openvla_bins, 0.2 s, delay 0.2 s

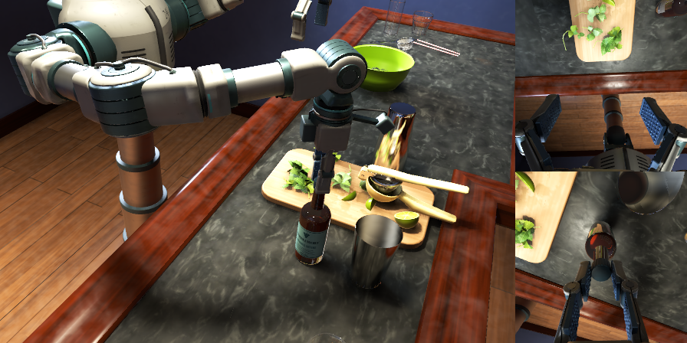R 115 14 812, -4 80 60, 8 60 -79, 26. L 106 -285 915, -5 79 61, -51 50 -70, 96. Camera 700, 5 -79 -61

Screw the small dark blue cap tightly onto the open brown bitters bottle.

128 130 129 128 128 128 0 128 128 128 128 128 128 255
